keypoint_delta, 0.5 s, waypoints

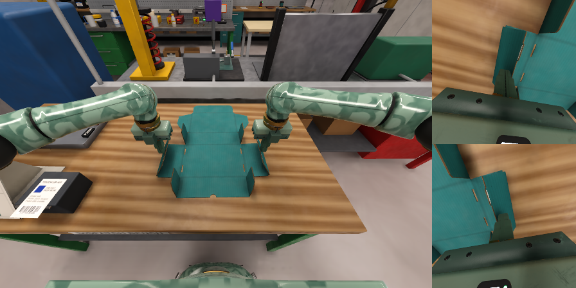R 179 417 351, 0 100 1, 100 0 1, 0. L -203 417 344, 0 100 0, 100 0 1, 0. Base. Head 0 48. Camera 496, 0 75 66, 100 0 0

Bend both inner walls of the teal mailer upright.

R539496501415500498585500500 L460496500581499501422501500 B500500500
